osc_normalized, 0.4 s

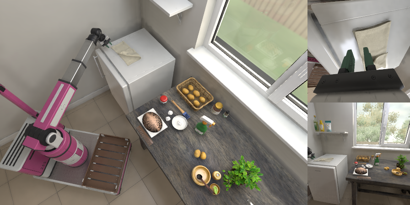R 132 916 80, 27 31 -91, 61 68 41, 27. Camera 771 -252 1200, -9 49 -87, 98 18 0

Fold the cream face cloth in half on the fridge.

[0.011, -0.004, 0.009, -0.004, 0.008, -0.008, 0.47]
